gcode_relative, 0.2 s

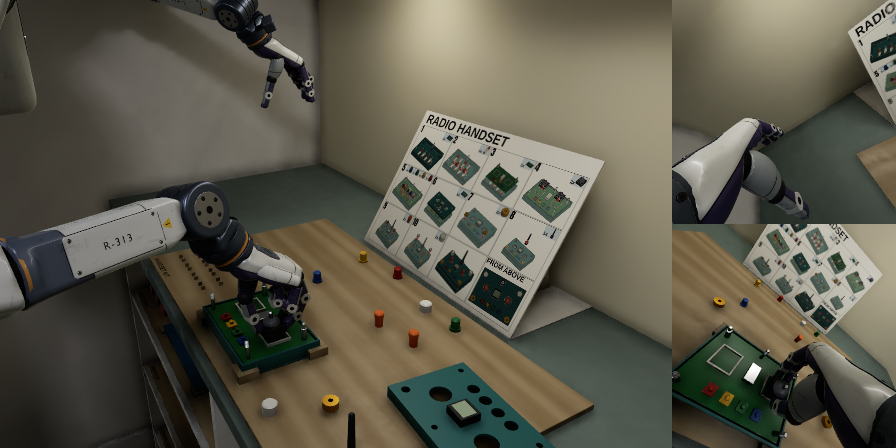R 344 -315 62, 0 0 -100, 100 -9 0, 27, tips 15 23 124, 24 64 126, 7 66 125, -10 42 56, -22 42 51. L 665 167 268, 0 0 -100, -100 1 0, 96, tips 15 12 123, 21 -106 124, 4 -106 125, -13 -106 122, -28 -104 102. Base. Camera 21 -934 509, 53 75 -39, 82 -58 0

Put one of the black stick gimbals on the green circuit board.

T1 G91 G1 X0.6 Y-0.3 Z-1.5 A0.0 B0.0 C0.0 S12.2
